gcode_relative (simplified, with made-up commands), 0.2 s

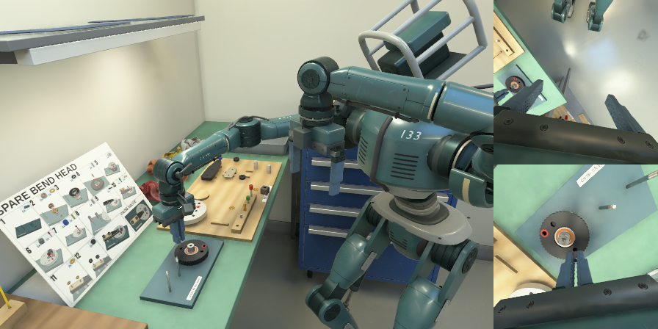R 626 -260 71, 0 1 -100, 94 33 0, 6. L 414 46 327, 0 0 -100, 0 100 0, 110. Base. Camera 853 519 662, -46 -78 -43, -85 52 -4

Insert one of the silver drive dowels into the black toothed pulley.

T1 G91 G1 X-0.9 Y-0.2 Z-3.0 A0.0 B0.0 C0.0 S0.3
